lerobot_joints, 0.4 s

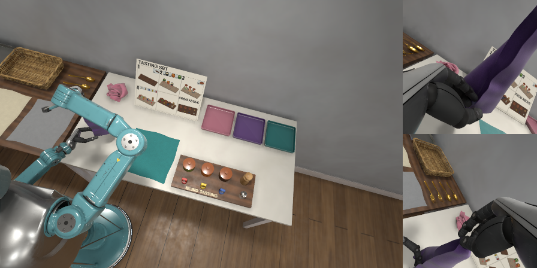R joints 111 28 -85 101 78 -76 51, 503 -41 1193, 0 0 -100, 90 43 0, 0, tips 16 44 122, 26 53 125, 4 52 123. L joints 3 4 -32 108 -5 -24 90, 470 -42 968, 37 -90 -21, -92 -38 0, 13, tips 15 -33 124, 21 -62 125, 4 -61 125. Torso joints 355. Base. Camera 36 -581 2051, 46 0 -89, 18 -98 10
{"right_j1.pos": 111.0, "right_j2.pos": 27.9, "right_j3.pos": -84.5, "right_j4.pos": 101.5, "right_j5.pos": 78.2, "right_j6.pos": -75.9, "right_j7.pos": 51.2, "right_grip.pos": 0, "right_thumb_x.pos": 15.7, "right_thumb_y.pos": 43.8, "right_thumb_z.pos": 122.2, "right_index_x.pos": 25.7, "right_index_y.pos": 52.9, "right_index_z.pos": 124.7, "right_middle_x.pos": 3.8, "right_middle_y.pos": 52.3, "right_middle_z.pos": 123.2, "left_j1.pos": 3.4, "left_j2.pos": 4.1, "left_j3.pos": -32.4, "left_j4.pos": 108.1, "left_j5.pos": -5.2, "left_j6.pos": -24.1, "left_j7.pos": 90.1, "left_grip.pos": 14, "left_thumb_x.pos": 15.1, "left_thumb_y.pos": -33.4, "left_thumb_z.pos": 124.1, "left_index_x.pos": 20.9, "left_index_y.pos": -61.8, "left_index_z.pos": 125.0, "left_middle_x.pos": 4.2, "left_middle_y.pos": -61.5, "left_middle_z.pos": 125.2, "t1.pos": 355.2, "forward.pos": 0.0, "left.pos": 0.0, "turn_left.pos": 0.0}

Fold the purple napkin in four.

{"right_j1.pos": 111.0, "right_j2.pos": 27.9, "right_j3.pos": -84.5, "right_j4.pos": 101.4, "right_j5.pos": 78.2, "right_j6.pos": -75.9, "right_j7.pos": 51.3, "right_grip.pos": 0, "right_thumb_x.pos": 18.2, "right_thumb_y.pos": 64.0, "right_thumb_z.pos": 112.3, "right_index_x.pos": 20.0, "right_index_y.pos": 38.7, "right_index_z.pos": 118.2, "right_middle_x.pos": 4.3, "right_middle_y.pos": 47.5, "right_middle_z.pos": 120.9, "left_j1.pos": 3.4, "left_j2.pos": 4.1, "left_j3.pos": -32.4, "left_j4.pos": 108.2, "left_j5.pos": -5.2, "left_j6.pos": -24.1, "left_j7.pos": 90.1, "left_grip.pos": 8, "left_thumb_x.pos": 15.5, "left_thumb_y.pos": -36.0, "left_thumb_z.pos": 123.8, "left_index_x.pos": 21.2, "left_index_y.pos": -59.8, "left_index_z.pos": 125.1, "left_middle_x.pos": 4.3, "left_middle_y.pos": -59.3, "left_middle_z.pos": 125.5, "t1.pos": 355.3, "forward.pos": 0.0, "left.pos": -0.2, "turn_left.pos": 0.0}
